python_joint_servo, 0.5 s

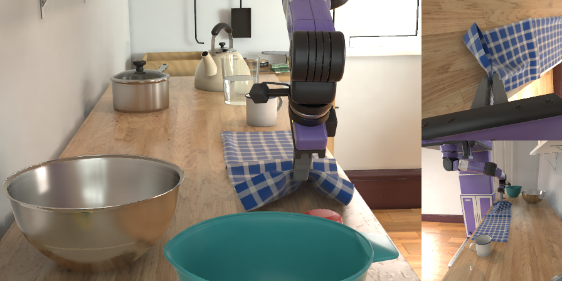R joints -74 83 -108 100 -103 109 86, 209 431 75, 57 0 -82, 82 0 57, 8. Torso joints 543. Camera -946 603 424, 97 -2 -25, -2 -100 -2
arm.servo_j([-1.287, 1.442, -1.882, 1.743, -1.795, 1.894, 1.504])
arm.gripper.move(0.008)
torso.move(0.543)

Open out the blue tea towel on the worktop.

arm.servo_j([-1.433, 1.462, -2.007, 1.611, -1.735, 1.755, 1.529])
arm.gripper.move(0.009)
